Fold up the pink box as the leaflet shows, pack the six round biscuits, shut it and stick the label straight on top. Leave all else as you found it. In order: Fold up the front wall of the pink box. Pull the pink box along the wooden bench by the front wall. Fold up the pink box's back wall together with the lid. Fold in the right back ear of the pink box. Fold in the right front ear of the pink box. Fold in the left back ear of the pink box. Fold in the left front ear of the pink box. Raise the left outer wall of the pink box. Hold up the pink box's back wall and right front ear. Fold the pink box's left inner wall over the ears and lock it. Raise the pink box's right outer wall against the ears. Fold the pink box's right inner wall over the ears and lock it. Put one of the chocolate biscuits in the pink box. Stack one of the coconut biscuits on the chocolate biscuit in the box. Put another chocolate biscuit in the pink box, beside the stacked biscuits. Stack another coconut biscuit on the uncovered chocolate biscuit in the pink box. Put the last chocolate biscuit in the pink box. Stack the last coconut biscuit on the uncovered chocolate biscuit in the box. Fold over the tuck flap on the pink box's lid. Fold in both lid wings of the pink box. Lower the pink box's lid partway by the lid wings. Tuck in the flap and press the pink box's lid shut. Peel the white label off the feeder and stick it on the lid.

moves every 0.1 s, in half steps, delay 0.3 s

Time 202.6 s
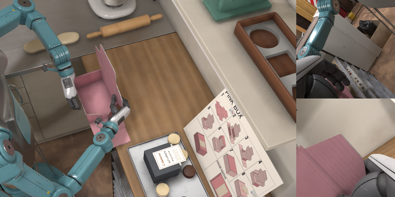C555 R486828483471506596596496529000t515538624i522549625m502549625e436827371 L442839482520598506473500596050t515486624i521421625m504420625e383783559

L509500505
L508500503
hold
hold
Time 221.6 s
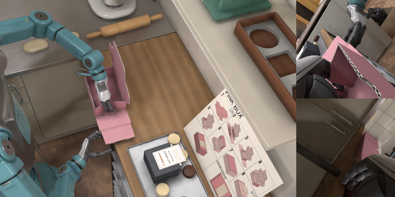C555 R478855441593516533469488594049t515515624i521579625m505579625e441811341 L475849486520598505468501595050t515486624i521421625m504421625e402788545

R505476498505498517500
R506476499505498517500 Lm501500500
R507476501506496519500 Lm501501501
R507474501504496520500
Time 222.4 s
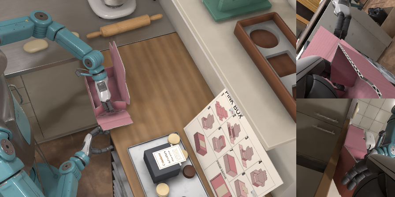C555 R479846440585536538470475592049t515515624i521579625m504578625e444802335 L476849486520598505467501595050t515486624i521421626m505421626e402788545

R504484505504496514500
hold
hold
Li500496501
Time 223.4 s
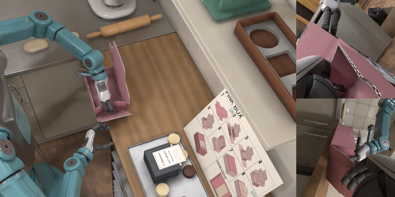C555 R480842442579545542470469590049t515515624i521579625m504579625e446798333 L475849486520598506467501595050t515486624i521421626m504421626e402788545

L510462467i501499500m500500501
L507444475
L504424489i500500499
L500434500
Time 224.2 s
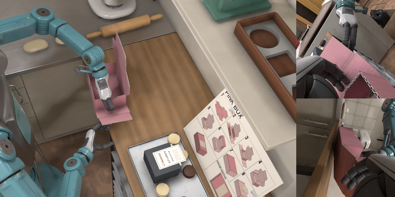C555 R480842442579546542470469590049t515515624i521579625m504579625e446798333 L477832480520598507467500595051t515486624i521419625m504421626e407780544

L500470504t500495500i500505500m500506499e499480507
L499444513
L493444534i500505500m500505500
L484468553498502501500t500500501i500501500m500499500
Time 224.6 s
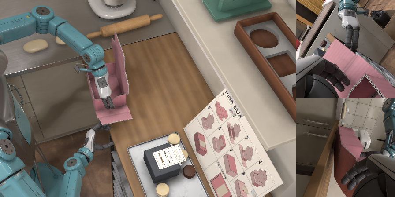C555 R480842442579546542470469590049t515515624i521579625m504579625e446798333 L477830480519598507467500595049t515485624i521421625m504422626e407779544

L482486567t500497500i500502500m500501500
L483498571499504503500t500499500i500502500
Rm500499500 L484508568t500498499m500501500
L486516567501504502500t500494499i500504500m500502500e467500523
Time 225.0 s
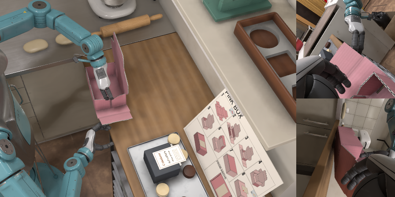C555 R480842442579546542470469590049t515515624i521579625m504579625e446798333 L475822488519598506468500595041t515482625i521425625m504426625e401775550

L485528566501502502500t500498500i500501500m501500500
L488538562499502503500t500495500i500503500m500501500
L490550552499502503500t500502500i500498500m500499500
L492558541501504502500t500502500
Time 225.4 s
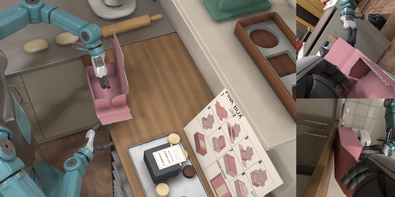C555 R480842442579546542470469590049t515515624i521579625m504578625e446798333 L471825504518598506470500596034t515477624i521429625m504428625e394776555

Rm500501500 L494566527501504502500i500498500
L498566514
L500550504
L499532503
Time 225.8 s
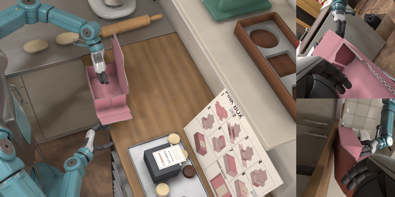C555 R480842442579546542470469590049t515515624i521579625m504578625e446798333 L469835512517598505472500596036t515478624i521428625m504427625e390781556

L500522500
L500520500
R502500505 L500520500
R506500513 L499520498e503502497
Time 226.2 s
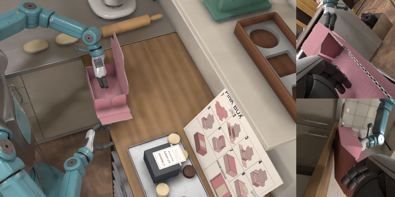C555 R480842442579546542470469590049t515515624i521579625m504579625e446798333 L469845513517598505473500596037t515478624i521427625m504427625e390785554

R505500517 L499522498
R505500515 L500520500
R504500509 L498514501
hold
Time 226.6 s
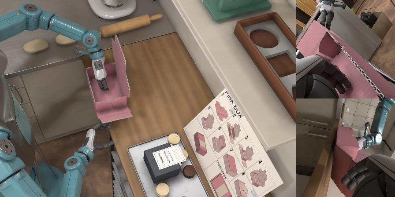C555 R480842443579545542470469590049t515515624i521579625m504579625e447799335 L469848513517598505473500596037t515479624i521428625m504427625e391786554

hold
L499512503i500498501
R501500502
R501492508501500506500
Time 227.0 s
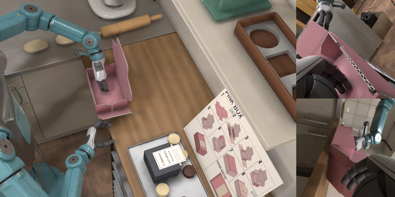C555 R481842445579545542470469590049t515515624i521579625m504579625e447799336 L469849513517598504473501596036t515479624i521429625m504427625e391787554

R504480518503496516500
R506470528505492526500 Li501497501
R505466531506492528500
R502468530506492528500m501500500 Li501496501
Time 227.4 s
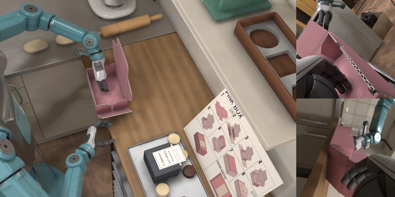C555 R481840447576549543471466590049t515515624i521579625m504579625e449798337 L469849513517598504473501596036t515479624i521429625m504427625e391787553

R504472529504492524500
R506478528504492520500
R506480528504490520500e528476518
R503482527504490520500m499500500 Li500496501
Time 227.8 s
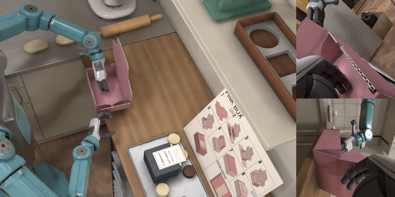C555 R481834453563561549473458587049t515515624i521579625m505579625e455793340 L469849513517598504473501596036t515479624i521429625m504427625e391787553

R506480528504492520500e528472523
R507482530503490521500 Li500495501
R507484532502488523500 Li501495501
R507486532502486525500 Li501495501
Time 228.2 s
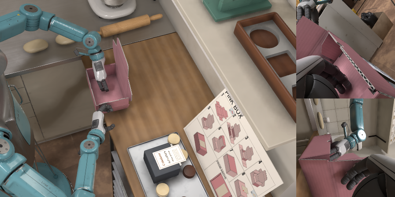C555 R481830460549567556474450583049t515515624i521579625m504578625e460788344 L469849513517598504473501596036t515479624i521428625m504427625e391787554

R508486534503484527500 Li501495502
R508488529502486523500
R506490524498488516500m500501500
R504492518497492512500e514486522 Li501494501
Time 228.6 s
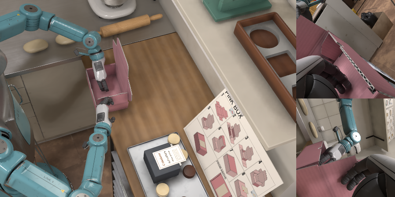C555 R482827465532573560475445580049t515515624i521579625m504578625e465784350 L469849513517598504473501596036t515479624i521428625m504427625e391787554

R503492516497492512500
R503492516494492511500
R503494516491492509500
R502494514488494507500e518468525 Li500493500
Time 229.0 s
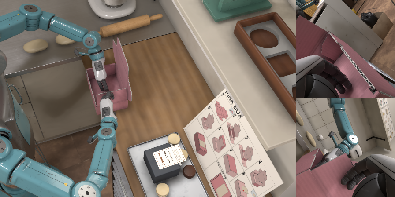C555 R482825470520577561475444579049t515515624i521578625m504579625e468781354 L469849513517598504473501596036t515479624i521429626m504427625e391787554

R502494514488494507500i499501500
R502496514487496506500 L498514501
R501496517489496505500
R499498518488496503500i500502500
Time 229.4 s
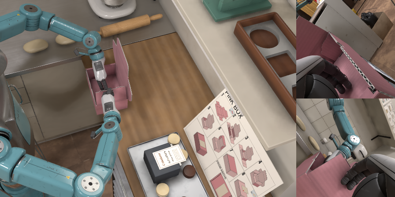C555 R482824472512582556474448582048t515515624i521578625m504579625e471776360 L469849513517598504473501596036t515479624i521428625m504427625e391787554

R497500517488496503500i500503501e509474531
R498500514490498502500i501504501
hold
R500502504i501505500 Li501493502
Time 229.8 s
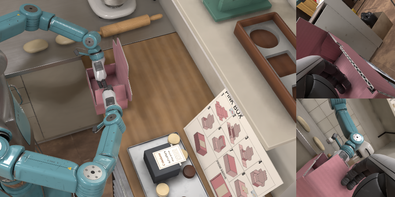C555 R481824475508587549473455585048t515515624i520576625m504579625e474769366 L469849513517598504473501596037t515479624i521428625m504427625e391787554

hold
Ri500506500
R499502503
R497504508496498502500
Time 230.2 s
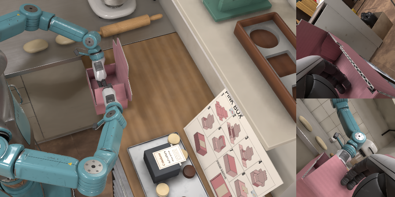C555 R481824476508588547473456586048t515515624i521577625m504579625e474767368 L469849513517598504473501596036t515479624i521428626m504427625e391787554

R498506514492498501500
R497508519490498502500i501505500e505486531
R497508519489498500500
R495510519489498500500
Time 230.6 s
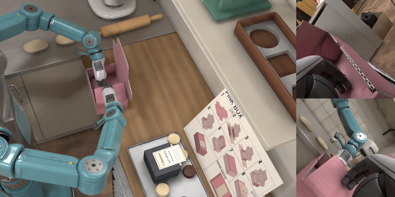C555 R481824477507589545473458587049t515515624i521579625m504579625e474766370 L469849513517598504473501596036t515479624i521428626m504427625e391787554

R497512517489500500500
R498512514489500500500i500502500
R498512514490500498500e501490526
R499514513491500500500i500501501 Li501492500
